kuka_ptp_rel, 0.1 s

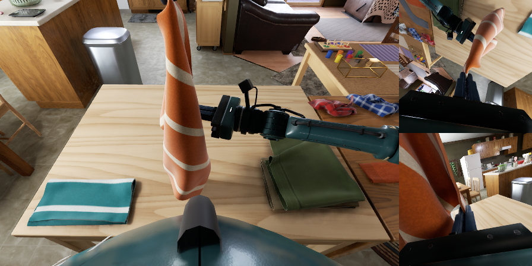R joints 67 43 -91 104 25 11 -137, 484 26 1092, 32 95 -7, 95 -32 0, 3. L joints 117 30 -72 102 97 -93 -98, 441 46 1355, 46 -26 -85, -1 95 -30, 4. Torso joints 495. Base. Head 0 48. Camera 108 0 1421, 67 0 -74, 0 -100 0

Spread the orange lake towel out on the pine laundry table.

R: PTP_REL {A1 1.50, A2 0.63, A3 -1.19, A4 0.31, A5 -0.35, A6 -0.13, A7 0.53}
R: GRIP(0.0)
L: PTP_REL {A1 -0.10, A2 0.13, A3 -0.01, A4 -0.08, A5 -0.07, A6 0.02, A7 -0.24}
L: GRIP(0.0)
